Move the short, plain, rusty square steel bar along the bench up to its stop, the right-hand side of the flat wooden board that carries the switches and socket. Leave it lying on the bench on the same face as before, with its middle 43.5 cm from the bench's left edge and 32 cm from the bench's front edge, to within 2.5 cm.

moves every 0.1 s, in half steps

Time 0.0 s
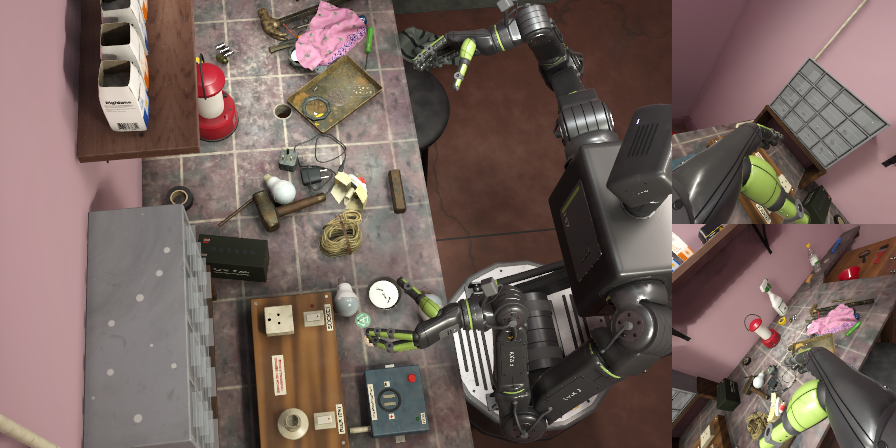C565 R563846498440538430436528571096t515488623i521606624m504606625r487607622l472604602e645886532 L533851365416523550550497586096t515512623i521394624m504394625r487393622l472396602e607904328

R499498498 L501500497
R493504495503496501500 L501498493
R483514488508490503500 L502498486
R480526481512482503500 L503498474
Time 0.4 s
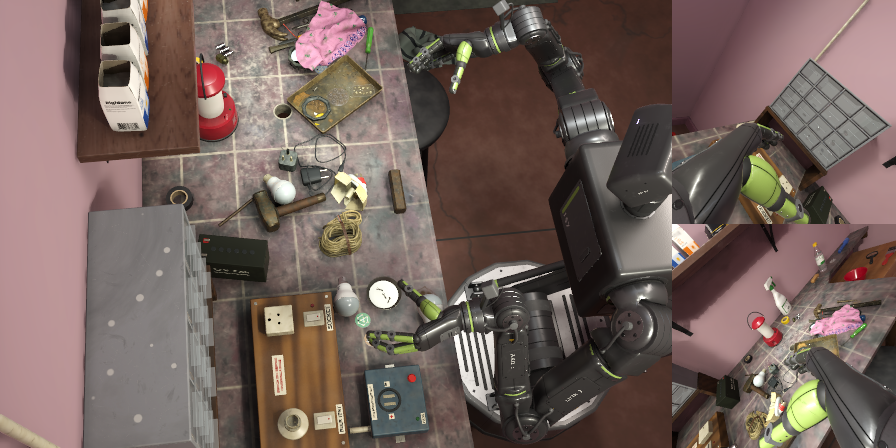C565 R560849496443540428432525569096t515488623i521606624m504606625r487607622l472604602e645887531 L534851363416523549550497586096t515512623i521394624m504394625r487393622l472396602e607904327

R478538473518476505500 L503498461
R479544470520472506500 L506496448
R482544471522472505500m500499500r500499500 L507496441e528494457
R483542475522472505500 L506494435e533492453
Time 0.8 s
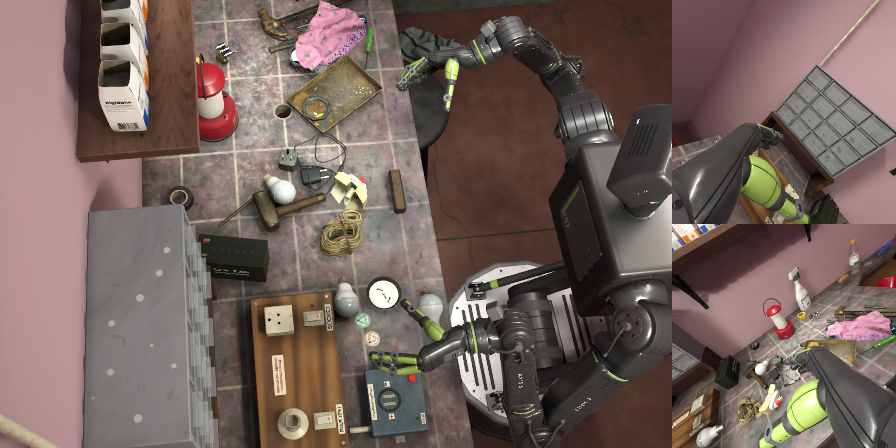C565 R556859490457550425418513556096t515488623i521606624m504606625r487606622l472604602e646890529 L535850352416522550550497586096t515512623i521394624m504394625r487393622l472396602e612904320

R484542477523472507500t500501500i500499500l500499500 L507496432e536494456
R487544477520470506500t500504501i500498501m500499500r500498500l500498501 L508496434e536494460
R487542477520472506500t500517504i500490503m500493501r500496500l500497502 L506496439e535494463
R487542477522472505500t500506501i500496501m500499500 L505496446e531490472
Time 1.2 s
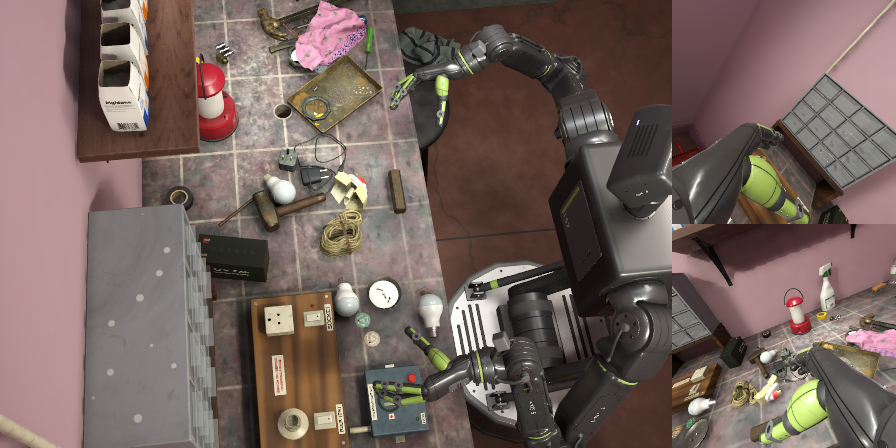C565 R554868486471560426407501537088t515497626i521600626m504602626r488603622l472602604e647890529 L537849339416522550550497586096t515512623i521394624m504394625r487393622l472396602e620902311

R488542479522470505500t500507501i500495501m500499500r500495500l500496502 L505498455499500498500
R490542478522470505500t500496499i500501499m500497500 L502498468
R490544478523472507500t500498499m500496500r500497500l500498501 L500498482
R488546479521472507500t500499499i500505498m500496500r500497500l500501500 L500498491
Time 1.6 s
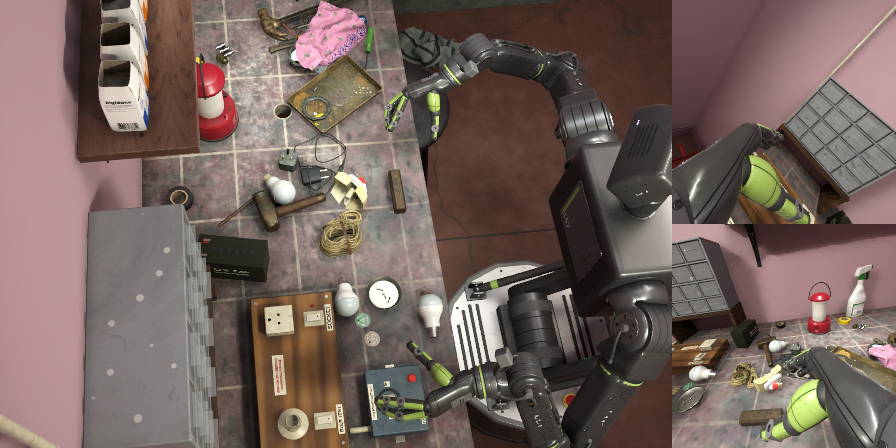C565 R552879481484572432401493515085t515497625i521595627m504599626r488598622l472599605e645889530 L537848333416523550550496586096t515512623i521394624m504394625r487393622l472396602e624901307

R487548477520472506500m500496499
R489552477522472505500m500497500l500498501
R491552476520472506500t500501500i500507498m500499500
R491552478516478506500t500511501i500503499m500498500
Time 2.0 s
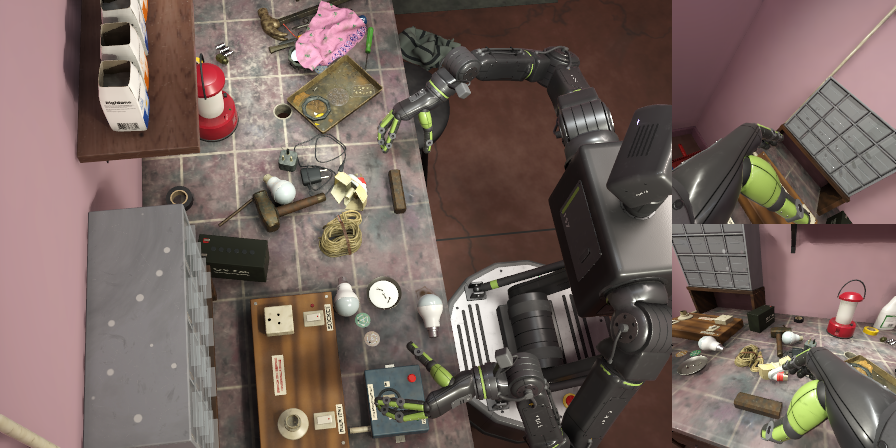C565 R550891477495581442401488492083t515498625i521597627m504596625r488597622l472597606e642886532 L537848333416523550550496586096t515512623i521394624m504394625r487393622l472396602e624901307

R492550479511486504500t499500500i500504498m500499500e493494503
R494544483507492501500t500497500m499500500
R498532486t500494499m500501500
R498516492
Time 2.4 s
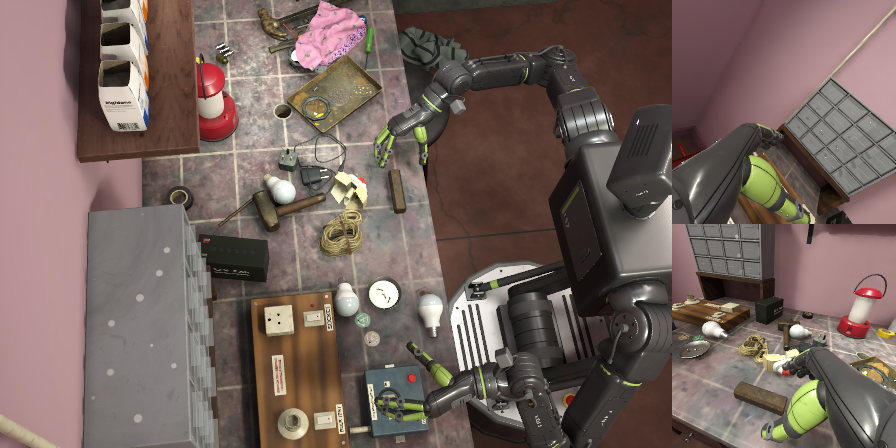C565 R548899474497583445402488487083t515498625i520595627m504596625r488596622l472597606e641886532 L537848333416523550550496586096t515512623i521394624m504394625r487393622l472396602e624901307

hold
R500500500
Rt500507501m500498500
Rt500502500i501508498m500499500r500499500l500499501
R498506487503500501500t500504500i501497498m500495500r500495500l500496502
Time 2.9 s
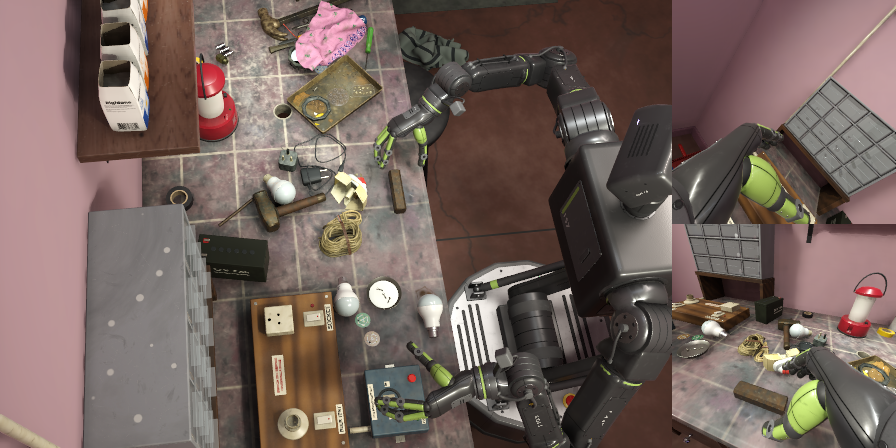C565 R548900474497583445402488487080t515501625i521597627m504595625r488596622l472596606e641886532 L537848333416523550550496586096t515512623i521394624m504394625r487393622l472396602e624901307

R495518471510502502500t500503500m500495500r500494500l501496502
R493528457516502501500t500511500i500492499m500488500r500488500l501491502
R493538452519502502500t500511500i500490499m500488500r500488500l500489502
R493544459515502504500t500510500i500488500m500490500r500490500l500491500
